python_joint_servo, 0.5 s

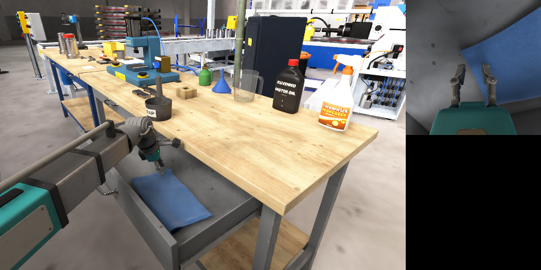R joints 57 101 99 -11 -73 69, 422 -636 783, 1 -34 -94, -83 53 -20, 28. Torso joints 466. Camera -212 -296 1277, 68 -58 -45, -64 -77 2
arm.servo_j([0.993, 0.101, 0.099, -0.192, -1.276, 1.205])
arm.gripper.move(0.028)
torso.move(0.466)

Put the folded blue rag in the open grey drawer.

arm.servo_j([1.018, 0.112, 0.110, -0.183, -1.273, 0.583])
